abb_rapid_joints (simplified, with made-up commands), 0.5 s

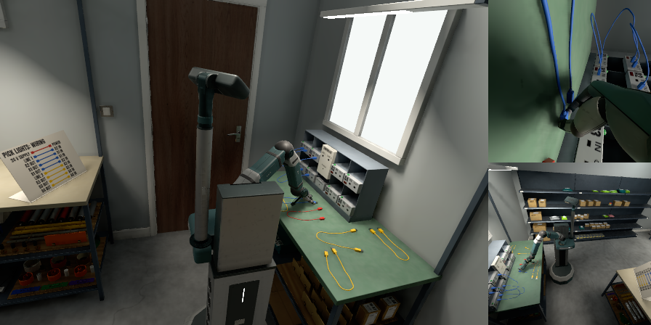R joints 63 54 97 -32 -64, 354 -621 13, -22 -75 -63, 96 -29 1, 4, tips 16 34 124, 16 60 126, 6 45 62. Torso joints 637. Base. Camera -899 320 918, 86 -30 -41, -29 -95 10
MoveAbsJ [62.7,54.2,97.4,-31.8,-63.7], v10, fine, tool0;
g_MoveTo 3.5;
Set_thumb [15.7,33.6,124.2];
Set_index [15.8,59.6,125.6];
Set_middle [6.4,44.7,62.4];
Set_torso [637.2];
Set_base [0.0,0.0,0.0];

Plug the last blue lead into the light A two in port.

MoveAbsJ [62.8,54.5,97.2,-31.9,-63.8], v10, fine, tool0;
g_MoveTo 10.8;
Set_thumb [15.2,28.1,124.2];
Set_index [15.4,65.0,125.9];
Set_middle [6.4,44.8,63.1];
Set_base [0.2,0.0,0.0];
